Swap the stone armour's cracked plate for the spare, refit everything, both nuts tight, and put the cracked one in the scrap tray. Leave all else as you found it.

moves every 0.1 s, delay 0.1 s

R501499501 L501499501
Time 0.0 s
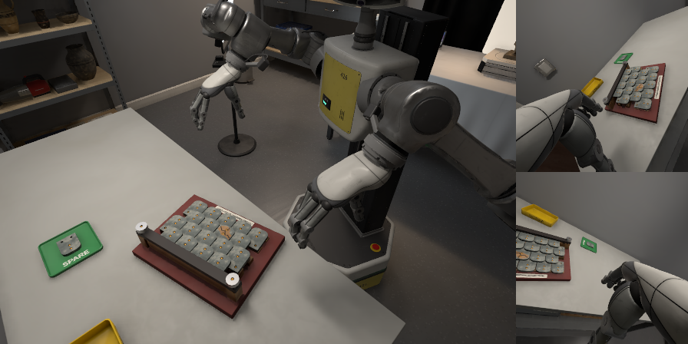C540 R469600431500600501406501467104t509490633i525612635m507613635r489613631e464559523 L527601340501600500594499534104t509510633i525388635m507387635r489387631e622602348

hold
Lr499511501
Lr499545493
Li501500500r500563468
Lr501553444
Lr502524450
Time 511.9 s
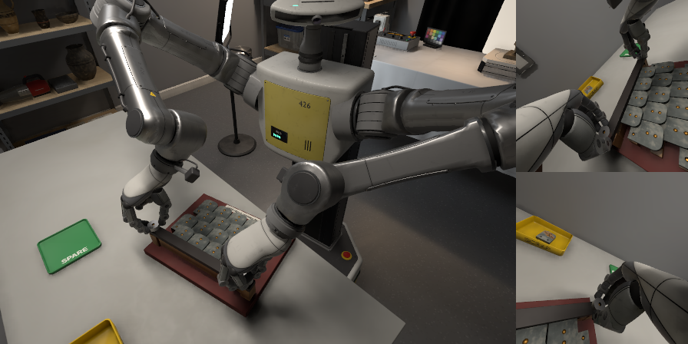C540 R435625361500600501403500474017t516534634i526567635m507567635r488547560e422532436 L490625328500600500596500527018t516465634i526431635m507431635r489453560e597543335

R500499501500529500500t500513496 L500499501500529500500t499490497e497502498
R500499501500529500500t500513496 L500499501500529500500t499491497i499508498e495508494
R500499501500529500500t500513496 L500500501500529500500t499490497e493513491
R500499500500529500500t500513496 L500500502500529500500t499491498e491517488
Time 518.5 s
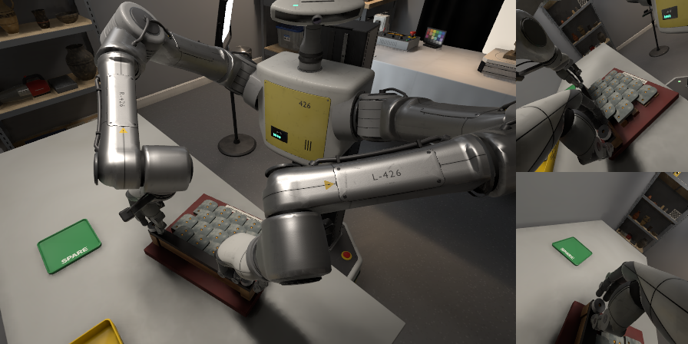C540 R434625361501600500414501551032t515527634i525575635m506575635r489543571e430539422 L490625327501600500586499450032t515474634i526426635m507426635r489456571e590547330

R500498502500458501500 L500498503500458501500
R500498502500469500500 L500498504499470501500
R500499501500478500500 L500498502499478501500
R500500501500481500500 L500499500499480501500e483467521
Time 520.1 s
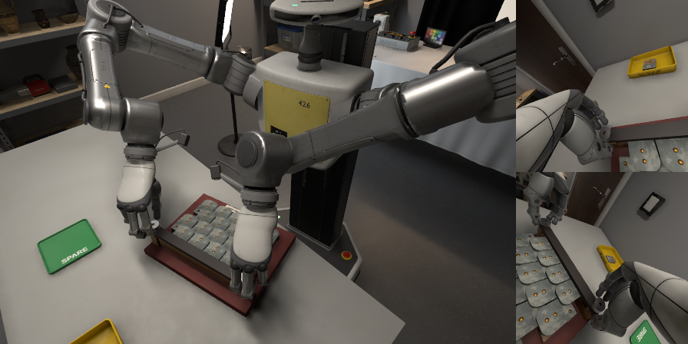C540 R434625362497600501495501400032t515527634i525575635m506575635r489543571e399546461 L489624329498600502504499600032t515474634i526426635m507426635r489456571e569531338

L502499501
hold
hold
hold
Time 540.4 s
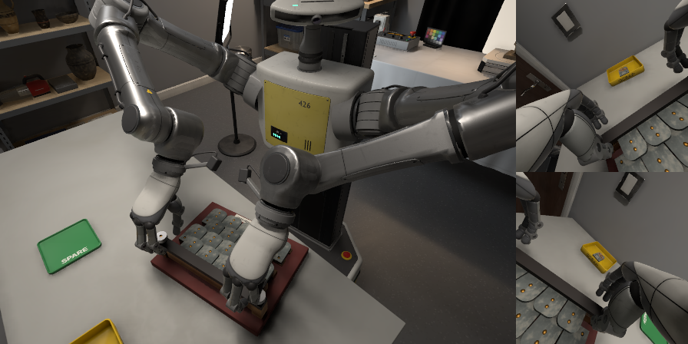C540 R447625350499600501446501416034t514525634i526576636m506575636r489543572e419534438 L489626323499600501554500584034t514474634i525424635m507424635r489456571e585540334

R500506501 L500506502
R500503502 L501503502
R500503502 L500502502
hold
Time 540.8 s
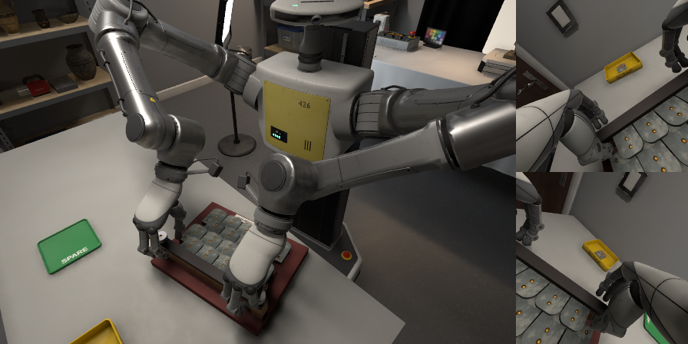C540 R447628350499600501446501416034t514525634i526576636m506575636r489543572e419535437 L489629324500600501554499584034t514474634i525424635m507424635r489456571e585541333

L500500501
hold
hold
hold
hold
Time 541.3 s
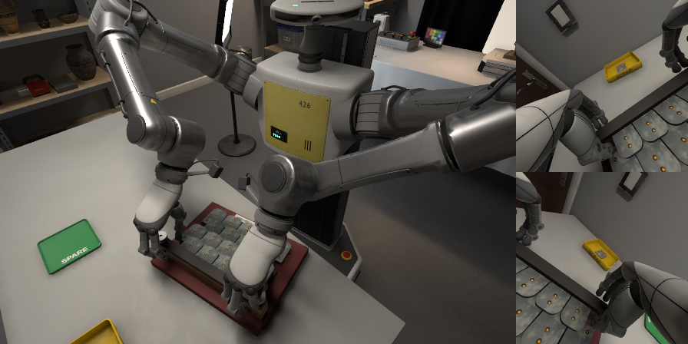C540 R447629350499600501446501416034t514525634i526576636m506575636r489543572e419535437 L489629324500600501554499584034t514474634i525424635m507424635r489456571e585541333

Rt501504500i500496500m500496500 Lt501497500i500503500m500503500
Rt501508500i500492500m500492500 Lt501493500i500507500m500507500
Rt502510500i500490500m500494500 Lt502490500i500510500m500510500
Rt501504500i500494500m500494500 Lt500499500i500501500m500501500
Rt500499500m500498500 Lt500494499i500503499m500503499r500500499
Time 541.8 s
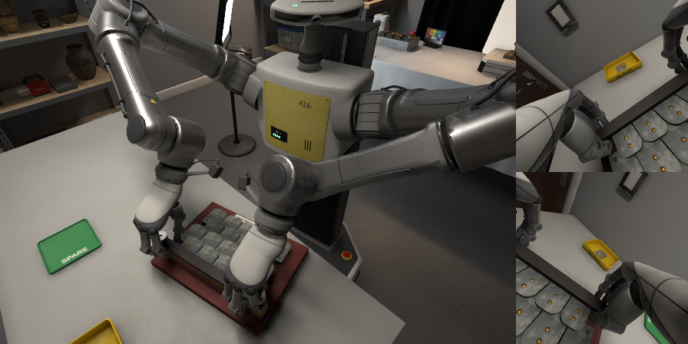C540 R447629350499600501446501416020t516533634i526568636m506569636r489543572e419535437 L489629323500600501554499584020t516467634i526431636m507431636r489456571e585541333

Rt500506498i499496498m500496498r500500499 Lt501487496i499506498m500506497r500500497
Rt501515495i498493497m500493496r500500497 Lt502481494i499510497m499510496
R501499502t502520494i498490497m500491496 Lt501483494r500500497
Rt501518494r500500497 Lt501483495r500500497
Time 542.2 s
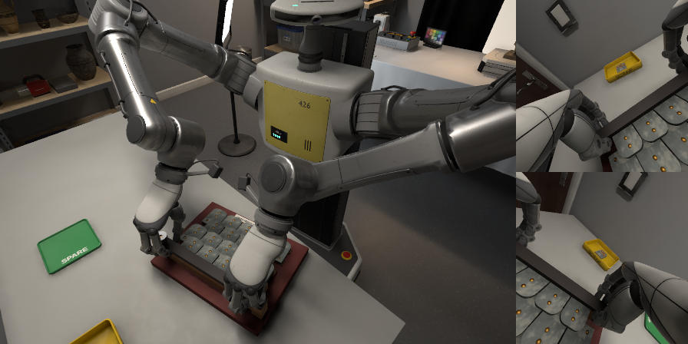C540 R447629350499600501446501416017t516534634i525567635m507567635r489543570e419535437 L489629324500600501554499584017t516465633i526432635m507432635r489456568e585541333

Rt501518494i499490497m499491496r500500497 Lt501483495m500509497r500500497
Rt501517495r500500497 Lt501483495r500500497
Rt501517495r500500497 Lt501483495r500499497
Rt501517495r500501497 Lt501483494r500499497
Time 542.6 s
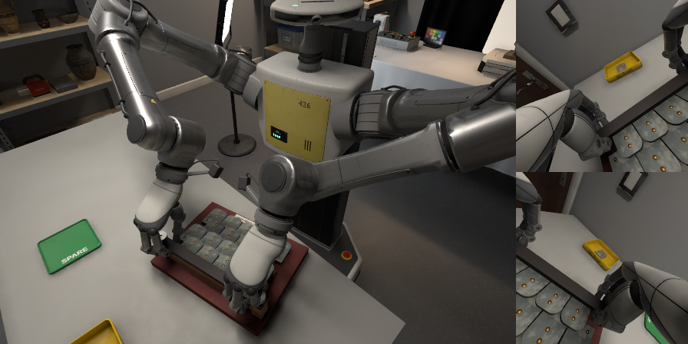C540 R447629350499600501446501416017t516534634i526567635m506567635r489543566e419535437 L489629323500600501554499584017t516465634i526432635m507432635r489456564e585541333

Rt501517494r500501497 Lt501483494r500499497
Rt501517494r500501497 Lt501483494r500499498
Rt501517494 Lt501483494
Rt501517495r500501498 Lt501483494r500498499
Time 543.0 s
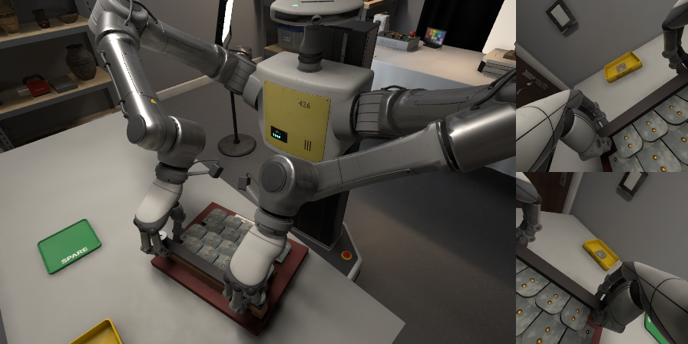C540 R447629350499600501446501416017t516534634i526567635m506567635r489544562e419535437 L489629323500600501554499584017t516465634i526432635m507432635r489455561e585541333

Rt501517495 L500498502t501483494
Rt501517495r500502499 Lt501483494
Rt501517494 Lt501483494
Rt501517494 L500499502t501484494
R499499502t500517494 L498499503t501484494
R497499503t500517495 L497499504t500484494
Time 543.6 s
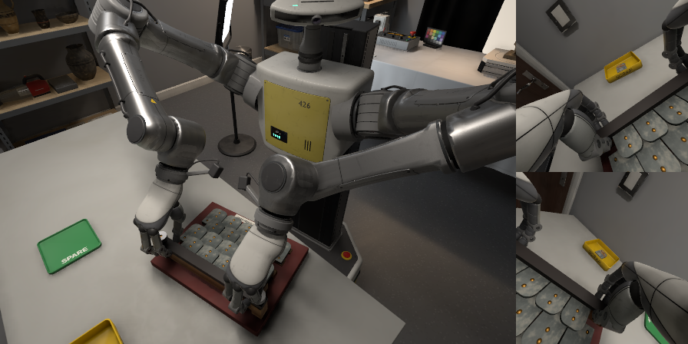C540 R447629350499600501446501416017t516534634i526567635m506567635r489547560e419535437 L489629324500600501554499584017t516465633i526432635m507432635r489453560e584541333

R496499504t500517495 L495498505t500484495
R494499505t500517495i498490497m500491497 L493498506t500484495i498509497
R492499506t500515495 L491498506t500487496i499508498m500508497
R490500507t501516494m500491497 L490499507t501486495e486496501
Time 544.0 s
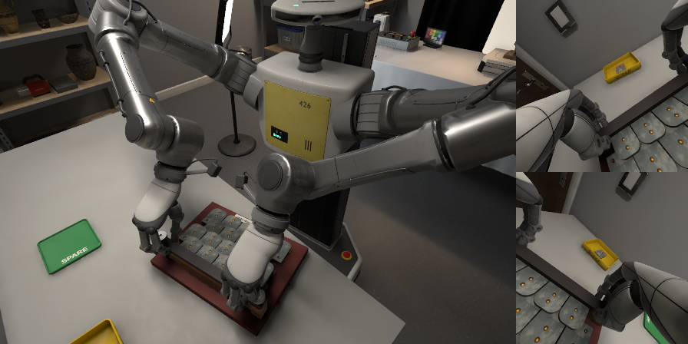C540 R445629351499600501446501416011t516538633i525564635m506565634r489547560e418535438 L487629325500600501554499584011t517461632i525435634m507434634r489453560e582541333

R489500507t501516495 L490499508t501486495
R489500507t501516495 L489499508t501486495
R488500507t501516495 L489499508t501486496
R487500507500499500500t501517494 L488499509500499500500t501486496
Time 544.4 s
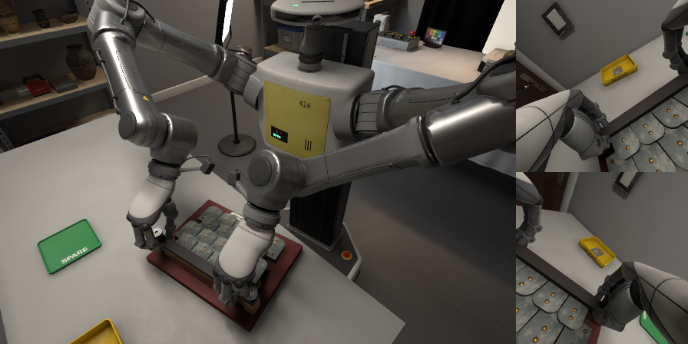C540 R441628353499600501446501416011t516537633i525564635m506564635r489547560e415536441 L484629327500600501553499584010t517461632i525435635m507434634r489453560e577539333

R488501508t501517494 L489499510t501486495
R488501508t501517494 L489499509t501486495m499508497
R490500507t501517494 L490500508t501486495
R490500506t501517494 L491500507t501486495
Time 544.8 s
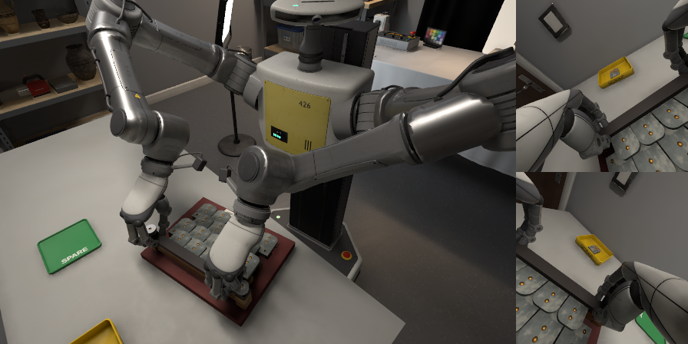C540 R437629356499600501447501415011t516537633i525564635m506564635r489547560e412536445 L480629330500600501553499585010t517461633i525435635m507434635r489453560e572538333

R491500505t501517494e497500504 L492500507t501486495
R492500505t501517494 L492500507t501486495
R493500504t501517494 L493499506t501486495
R495501504t501517494 L495499505t501486495
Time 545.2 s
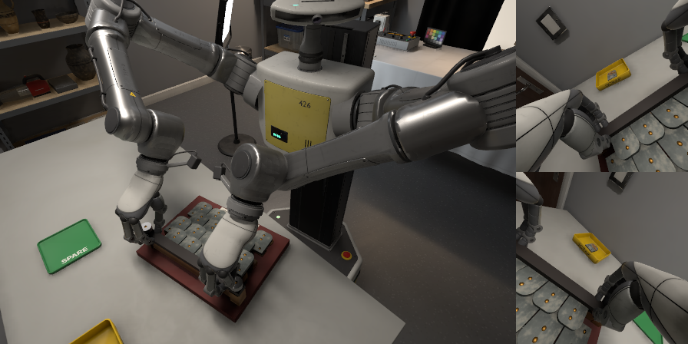C540 R435629357499600501447501415011t516537633i525564635m506564635r489547560e411536447 L477629331500600501553499585011t517461633i525434635m507434635r489453560e569538333

Rt501517494i499491497 Lt501485495i499509498m500509497
R498500502t501517494 Lt501484495
Rt501517494m500491496 Lt501484495
Rt501517494 Lt501484494
Rt501517494 L498500503t501484494m499509496
Rt501517494 Lt501484494
Rt502517494 Lt501484494
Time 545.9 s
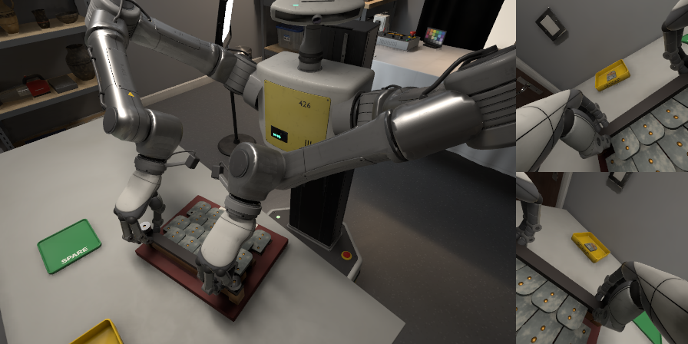C540 R434629357499600501446501416011t516536633i525564635m507564635r489547560e411536448 L477629331500600501553499585011t517462633i525435635m507434635r489453560e568538333

Rt502517494 Lt501484494
Rt502517494 Lt501484494i498508497
Rt502517494 Lt501484494
Rt502517494 Lt501484494
Rt502517494 Lt501484494
Rt502517494 Lt501484494
Rt501510497i499496499m499495498 Lt501491497i499505498m500505498
Rt500501500i500499500m500499500 L499499503t500499500i500501500m500501500
R499499502t500499500i500501500m500501500 Lt500501500i500499500m500499500
hold
Rt500500499i500501500m500502500 L499499503t500501500i500499500m500499500
Rt500499500i500501500m500502500 Lt500501500i500499500
Rt499496500i500504500m500505500 Lt499505500i500496500m500496500
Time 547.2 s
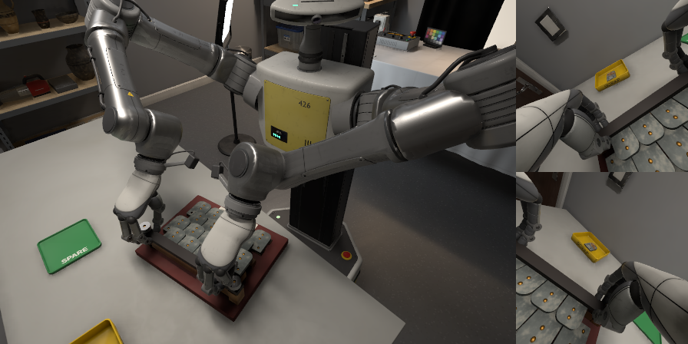C540 R434629357499600501447501416015t516534633i525565635m507566635r489547560e411536448 L477629332500600501553499585014t516463633i525433635m507432635r489453560e568538333

Rt499493500i500506500m500506500r500498505 Lt499509500i500494500m500493499r500502505
Rt499495500i500506500m500506500 Lt498510501m500494500r500503507
Rr500499506 Lt498510501m500498500r500503507
R500497501500499500500t500499501i500503501m500502501r500499506 L499497502500499500500t499508500m500499500r500501506
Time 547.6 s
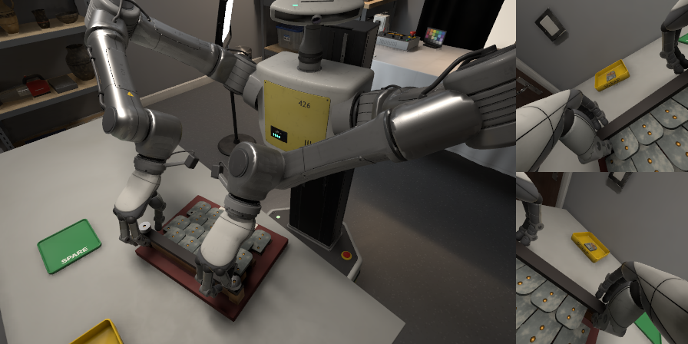C540 R434629357499600501447501415028t515528634i525572635m507573635r489545565e411536448 L476629332500600501553499585030t515472634i525427635m507426635r489456567e568538333

R500492501r500499505 L500492501501499500500t499506500
R500488501501499500500t500498500i500502500m500502500r500499504 L500488501t499504500i500499500m500499500
R501486502t500499500m500501500 L501487501t500499500r500500501
R500487502500498500500t500498500i500502500m500502500 L502488500500498500500t500497500i500498500m500498500e500492506
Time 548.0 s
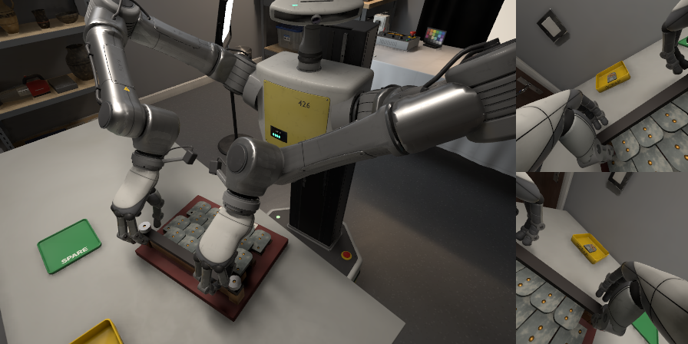C540 R434625358499600502448501415031t515527634i525574635m507575635r489543571e411535449 L476625332500600502552499585036t514478634i525426635m507426635r489456571e570536335

R499488502500494500500 L504488498500493500500
R497490503500490500500 L505490497500489500500
R496494504500487500500 L506495497500487499500
R496498504500485500500 L507498497500485499500
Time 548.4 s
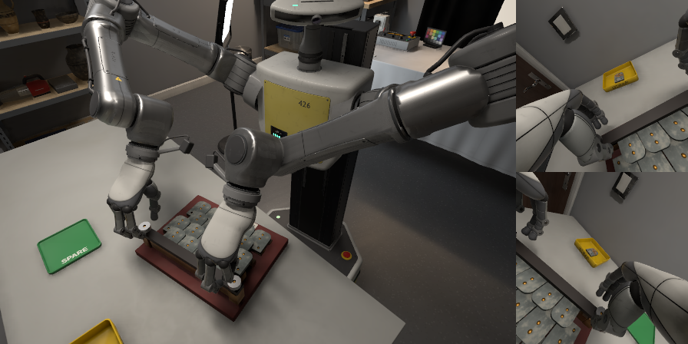C540 R433621358499600502459501409034t514526634i525575636m507576635r489543571e408536454 L478622331500600502540498591034t514475634i525424635m507424635r489456571e569533337

R496499504500484500500 L507499497500485499500
R496499505499485499500 L507499497499485500500
R497499505499485499500 L507499497499484500500
R497500505500485499500e487515511 L507499497500484499500e487494505
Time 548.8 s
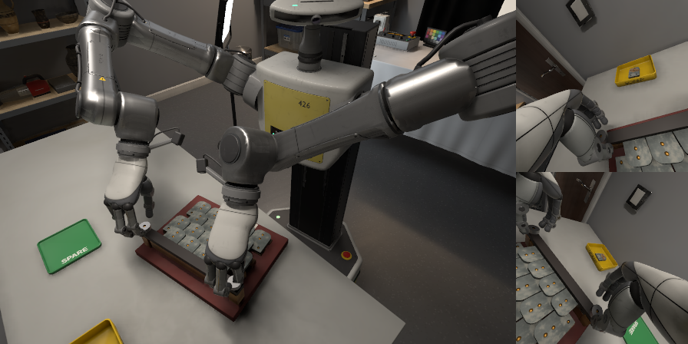C540 R431621360498600501480501402034t514526634i525575636m507576635r489543571e402541460 L481621329499600502519498598034t514475634i525424635m507424635r489456571e566531338

R496500504500484500500 L506499496500485499500e486494506
R497500504500487500500 L505499497500488499500
L504500499500493499500
R501499501500498499500
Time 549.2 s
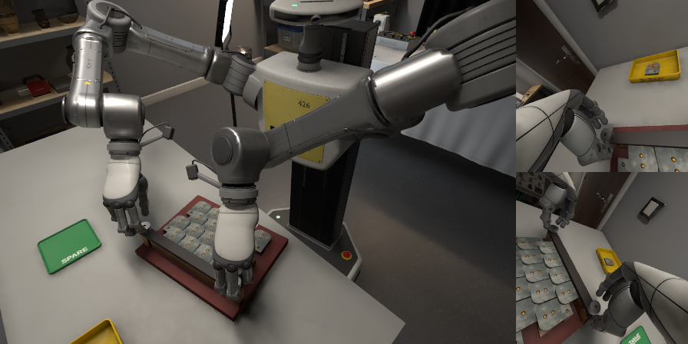C540 R430621361498600501497501400034t514526634i525575636m507576635r489543571e398546464 L482621328500600502502498600034t514475634i525424635m507424635r489456571e563529340

hold
hold
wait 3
R502500501 L501499500
hold
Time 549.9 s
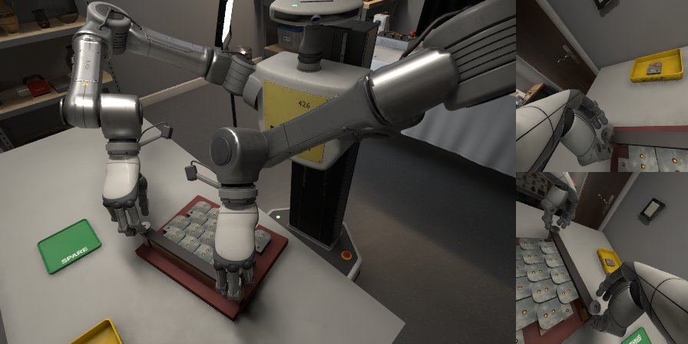C540 R430621361499600502497502400034t514526634i525575636m507576635r489543571e398546464 L483622328500600502502498600034t514475634i525424635m507424635r489456571e563529340

R502499500 L501500500
hold
hold
hold
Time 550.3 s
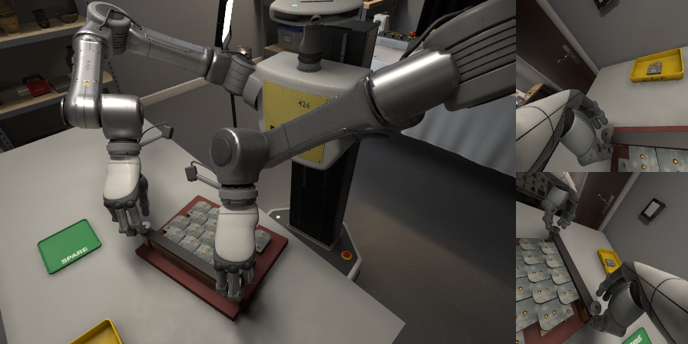C540 R430621361499600502497502400034t514526634i525575636m507576635r489543571e398546463 L483622328500600502502498600034t514475634i525424635m507424635r489456571e563529340

L501499501
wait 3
R501505502 L501503500499500501500
R501510502499501500500t500501500i500499500m500499500 L501507501t500497500i500501500m500501500
R501511501 L501509501t501491498i500504499m500504499r500500498
R500507500 L501507501t500501500i501500500m500499500r500500501
R501503501m500499500 Lt500495499i500503499m500503499r500500499
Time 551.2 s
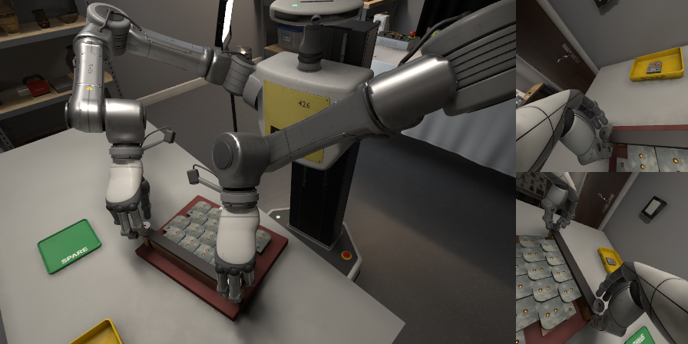C540 R430625361499600501497501400032t515526634i525575636m507575635r489543571e398547463 L483625327499600502502498600027t515470633i525427635m507426634r489456570e562531339

R501501501 Lt499503501i500499501m500500501r500500501
Lt500496500i500502500m500502500
Lt499503501i500499501m500499501
Rt500502500i500498500m500498500 Lt500501500i500501500m500501500
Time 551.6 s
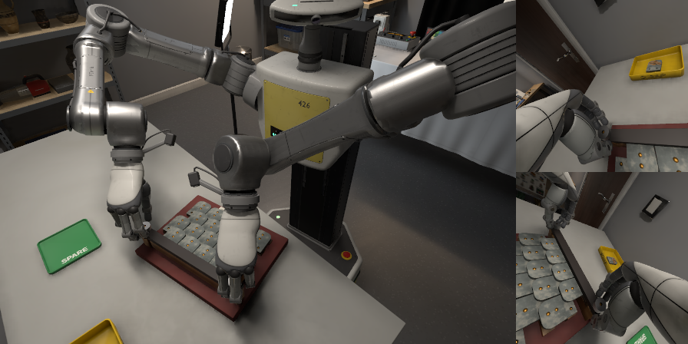C540 R430626361499600501497501400032t515527634i525574636m507574635r489543571e398548463 L483625328499600502502498600028t515471634i526427635m507426635r489456571e562531339

Rt501505500i500495500m500495500 Lt500498500i500504500m500504500
Ri500494500m500495500 Lt501496500i500505500
Rt501505500i500494500m500495500 Li500505500m500504500
Rt501504500i500495500m500498500 Lt500497501i500500499m500499500
Rt501504500i500499500m500500499 Lt500497501i500499500m500499500
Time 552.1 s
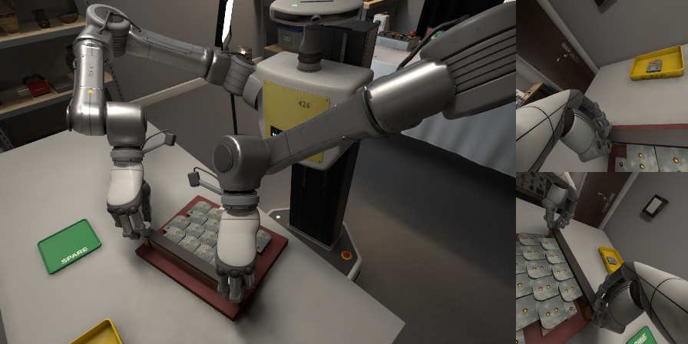C540 R430626361499600501497501400021t515532634i525569636m507569636r489543571e398548462 L483625327499600502502498600021t516468634i526431636m507429635r489456571e562531339

Rt500502499i500497499m500497499 Lt500499500i500501500m500501500
Rt500507498i499495498m500495498r500500498 Lt500497498i499504499m500504499
Rt501511496i499492497m499492497r500500497 Lt500495498i499506499m500505499r500500497
Rt501512497r500500497 Lt500495498
Rt501512497i499493498r500500497 Lt500493498r500500497
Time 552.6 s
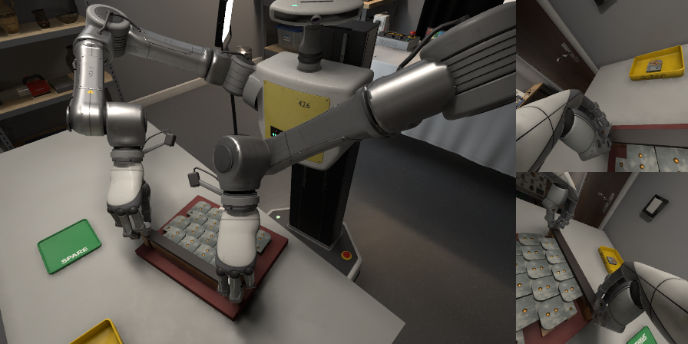C540 R430626361499600501497501400018t516534634i526567635m506568635r489544569e398548462 L483625327499600502502498600019t516466634i526431636m507430635r489456569e562531339

Rt501512497r500500497 Lt500493498r500500497
Rt501511497r500500497 Lt500494499r500500497
Rt500511497m500493498r500500497 Lt500494498m500504498r500500497
Rt500511497r500501497 Lt500494498r500499497
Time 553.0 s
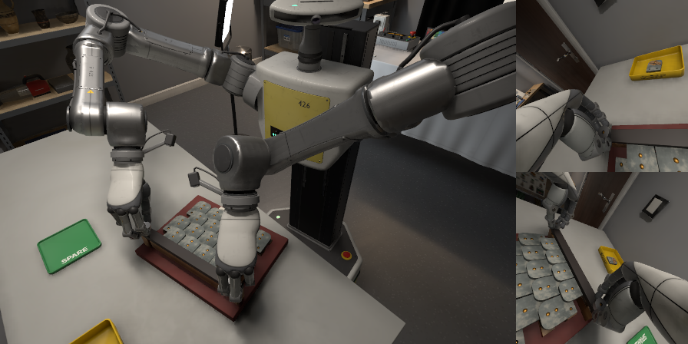C540 R431626361499600501497501400018t516534634i526567635m506568635r489544565e398548462 L483625327499600502502499600018t516465634i526431636m507430635r489456565e562531339

R501498501500502501500t500511497r500501497 L500499501500502500500t500494498r500499497
R501499502500511500500t500511497r500501497 L501499501499512500500
R501499502500522500500t500511497r500501498 L501499501499523500500t500494499r500499498
R501499502500528500500t500511497e522474482 L502499501500528500500t500494499e528510491
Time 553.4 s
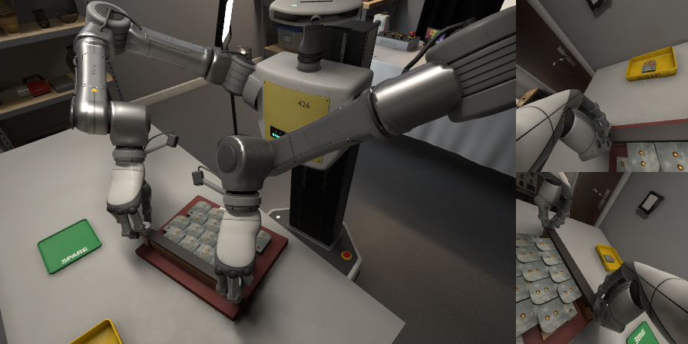C540 R430626361499600501482501402018t516534634i526568635m507569635r489545561e400543461 L483625327500600501518499598018t516466633i526432636m507430635r489455562e567533337

R501498501500530501500t500511497i499492498r500502499 L502499501500529500500t500492498i499505499m500504499r500499498e530511492
R501498502500530501500t500511497 L502499501500529501500t500491497i499506498m500505498r499499499e530512493
R500499502500530501500t500511497 L502499501500529501500t500490497
R500499502500529501500t500511497 L502499501500530501500t500490497
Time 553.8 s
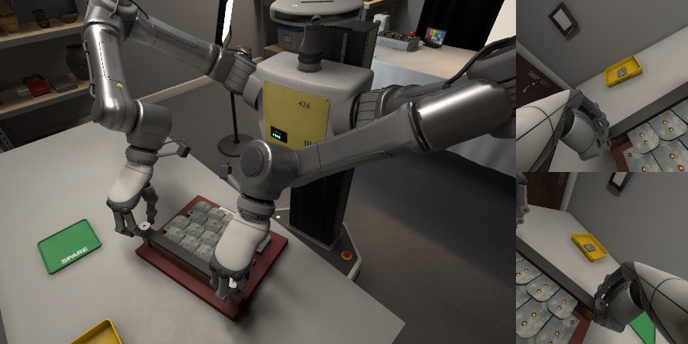C540 R430626361500600501443500418018t516534634i526567636m507569636r489547560e410534453 L483625327500600501556499583018t516465633i526432635m507430635r489454560e579537335

R501499502500529501500t500511497 L502499500500529501500t500491497
R501499502500530501500t500511497 L501499500500529500500t500491497
R500499502501530501500t500511497 L501499500500529500500t500491497
R500499502501529500500t500511497 L501499501501529501500t500491497
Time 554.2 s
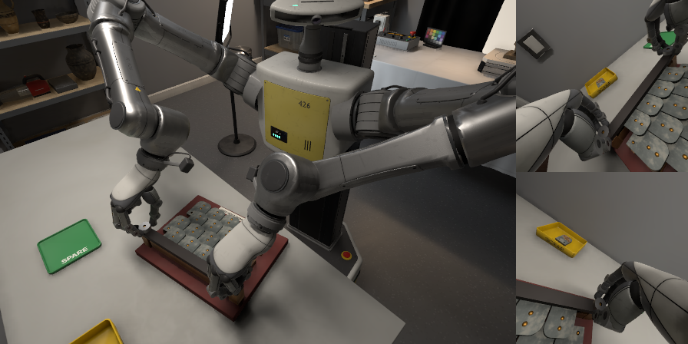C540 R430626360500600501414500449018t516534634i526567636m507568636r489547560e417532443 L484625327501600500585499552018t516465633i526432635m507430635r488454560e588540334

R500499501500529500500t500511497e519500475 L501499501501529501500t500491497e509504499
R500499501500529500500t500511497e519501475 L501499500500529500500t500491498e504505498
R501499502500529501500t500511497 L501499500500529500500t500491498e499503498
R501499502500529500500t500511497 L500499500500529500500t500492498
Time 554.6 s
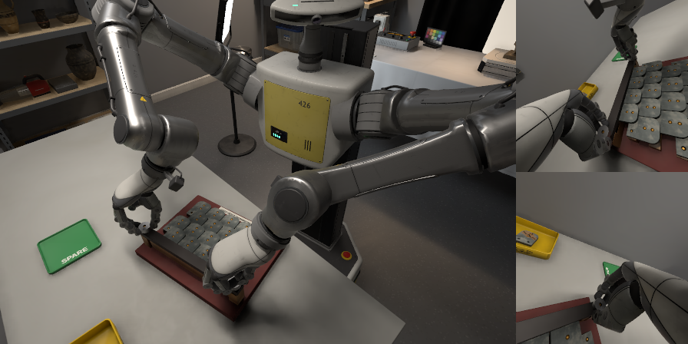C540 R430626360500600500401500488018t516534634i526567636m507568635r489547560e425531434 L484625326501600500599499513017t516464633i526431635m507430635r488454560e591542334

R501499501500529500500t500511497 L500500500500529500500t500492497i499507498
R501499501501529500500t500511497 L500500500500529500500t499491497
R501499501501528500500t500511497 L500499500500529500500t500491498
R501499501500528500500t500511497 L500499500500530500500t499491498
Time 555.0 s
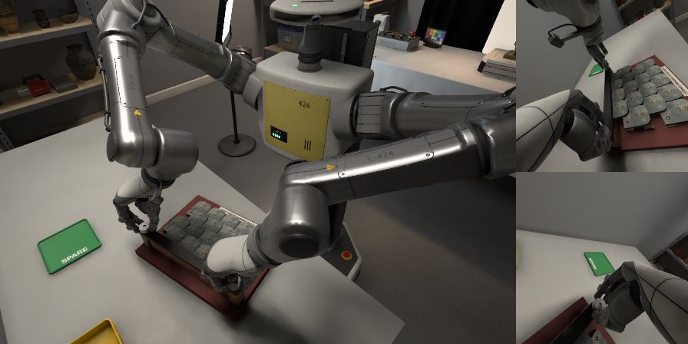C540 R430626360500600501404500529018t516534634i526567636m507568635r489547560e430535426 L484625326500600499596500472017t516465633i526432635m507430635r488454560e590548330

R501499502500529500500t500511497 L500499501500530500500t499491498e484523486
R500499502500529500500t500511497 L500499501501529500500t499491497e480520488
R500499502500529499500t500511497 L500499501501529500500t499491497e477518489
R500499502500529499500t500511497 L500499501500529499500t499491497
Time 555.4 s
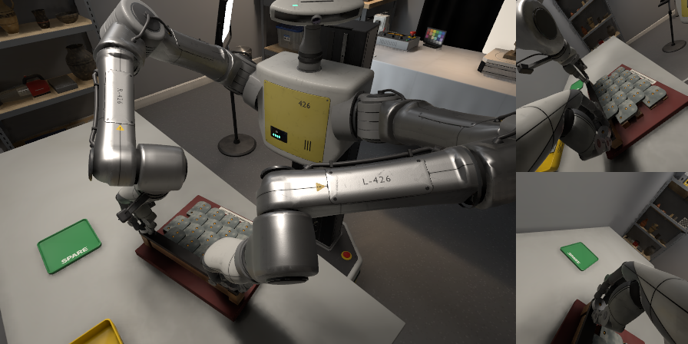C540 R429625360500600500425500566018t516534634i526567636m507568635r489547560e431540420 L484625325499600500576501435017t516464633i526432635m507430635r488454560e584556325

R501500502500529500500t500512497m500494498 L500499501500530499500t499492498
R500499501500528500500t500512497 L500499501500530499500t499492497
R500500501499529500500t500512497i498493498e499516490 L500499502500529500500t499492497e469512494
R500500502499529500500t500512497 L499499502500529499500t499492497e468509496
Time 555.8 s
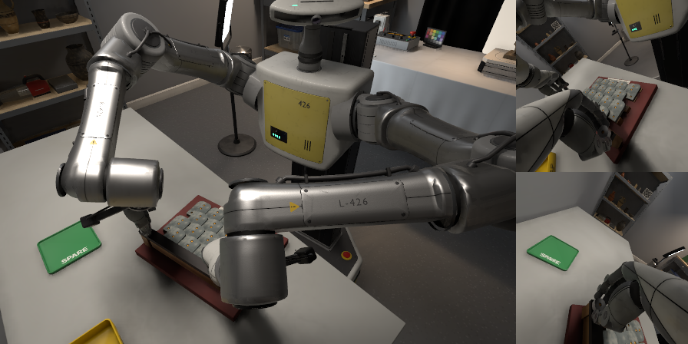C540 R429626361500600500458500591017t516534634i526567636m507568636r489547560e431546416 L483625325499600499543500410017t516465633i526432635m507430635r488454560e574562322

R500499502499529500500t500512497 L499499502500529499500t499491498e466509497
R500500502500529499500t500512496 L499499501500529499500t499495499i499504499m500504499e467510499
R500499502500529499500t500512496 L500498501499529499500t499493499e468509500
R500500502500528499500t500512496 L500499501499530499500t499492498i499505499e468508501
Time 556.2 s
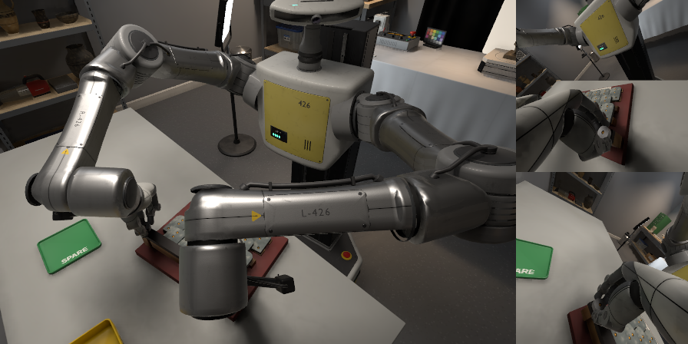C540 R429626361500600499499501600018t516533634i526566636m507567635r489547560e428551415 L483625325498600500503500400018t516465634i526432635m507430635r488454560e563565322

R501500501499528500500t500513496m500495498 L500499502499530499500t499490497i499506498m499505498e469507502
R500500501499529500500t500512497 L500499502500529499500t499491497e470503504
R500499501499529500500t500512497 L500499502500529499500t499490497m500506498e472500506
R500500502500529499500t500512497 L500499502499529500500t499489497e474501505
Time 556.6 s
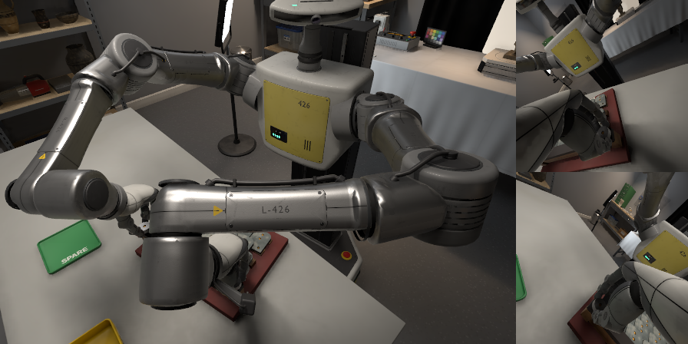C540 R429626361499600499539501592017t516533634i526567636m507568635r489547560e424554417 L482625325498600501462500408017t516465634i526433635m506431635r488454560e553565323

R500500502500529499500t500512497 L500499502499529500500t499490497e477504505
R500499501499529500500t500513496 L500499502499529499500t499489497m500505499e478501505
R500499502499529500500t500513496 L499499502499529499500t499491498i500504499m500504499e478492508
R500499502499529499500t500512496 L500499502499529500500t499490497i499505499m500505499e480484511
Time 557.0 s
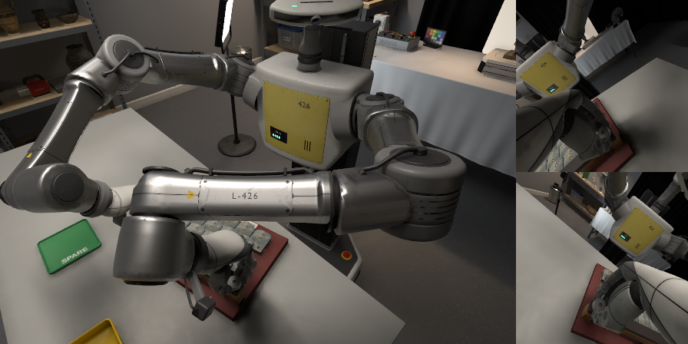C540 R429626361499600499573501568018t516533634i526566636m507568635r489547560e418555422 L482625326498600501428499431017t516466634i526433635m507431635r488454560e545564325

R500499502499527499500t500512497 L500500502499527500500t499489497e483483512
R500499502499517500500t500512497 L500499502499518500500t499489497e488490508
Rt500513497 Lt499489497e492497503
Rt500512496 Lt499489497
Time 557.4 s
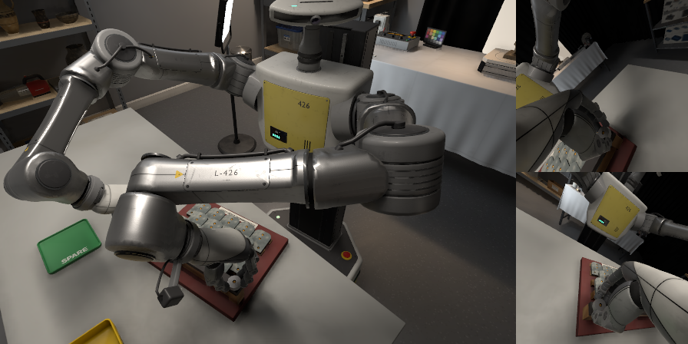C540 R429626362499600499588502547017t516533634i526566636m507568635r489547560e414554427 L482625326498600501412499453017t516466634i526433635m507431635r488454560e542559328

Rt500512496 Lt499489497
Rt500512496 Lt499493498i500503499m500503499
Rt500512497 Lt499493498i500504499
Rt500512497 Lt499491498m500504499
R499499502t500512497 Lt499490497i499505498m500505498
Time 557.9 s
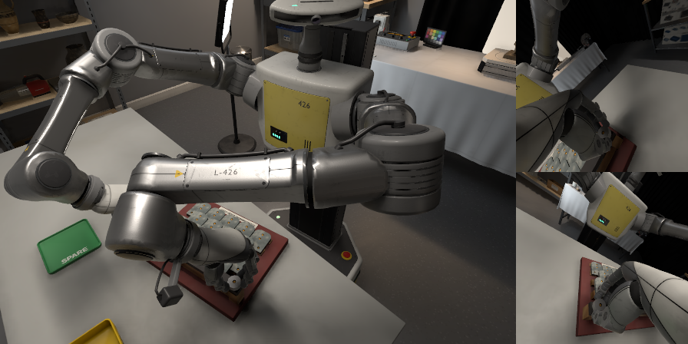C540 R429626362499600499588502548018t516533634i526566636m507568635r489547560e413554427 L482625326498600500412499452018t516466634i526433635m507431635r488454560e542558328

Rt500512497 Lt499489497
Rt500512497 Lt499489497
Rt500512497 Lt499493498i499503500m500503499
Rt500512497 Lt499493498
Rt500512497 Lt499493498
Rt500512497 Lt499491498i499504499m500504499
Rt500512496 Lt499493498i499503499
Rt499512496 Lt499493498
Rt499512496 Lt499491498i499504499
Rt500507498i499496499m500497499 Lt499495499i500502499m500502499
Rt500501500i500499500m500499500 Lt500499500i500501500m500501500
Rt500499500i500501500m500501500 Lt500501500i500499500m500499500
hold
Rt500499500i500501500m500501500 Lt500501500i500499500m500499500
Rt500499500i500501500m500501500 Lt500501500i500499500m500498500
Rt499496500i500505500m500504500 Lt499505500i500495500m500495500
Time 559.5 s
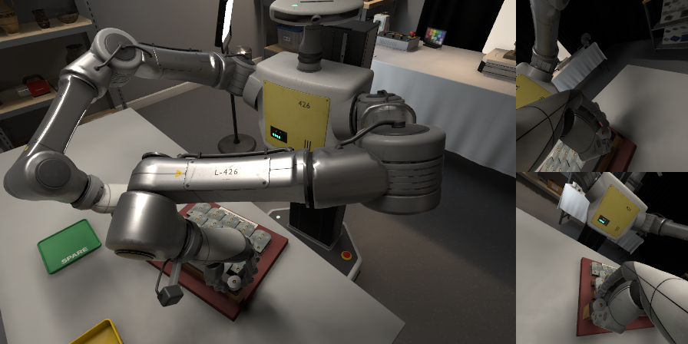C540 R429626362499600498588502548021t515532634i526568636m507570636r489547560e413554428 L482625326498600500412499452021t516468634i526431636m507429635r488454560e542558328

Rt499493500i500508499m500508499r500498505 Lt499506500i500491500m500494500r500502505
Rt499495500i500507500m500508499r500497507 Li500493500m500497500r501503507
Rm500503500r500497507 Li500497500r501503507
Rm500499500r500499506 Lt500501500r500501506
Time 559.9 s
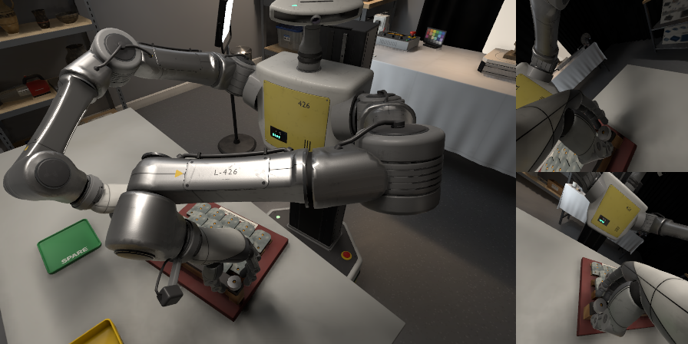C540 R429626362499600498588502548035t515526634i526576635m507578635r489544566e413554428 L482625326498600500412499452034t515473634i526423636m507424635r489456566e542558328

Lt500501500i500501500r500500504
hold
Rr500500501
hold
hold
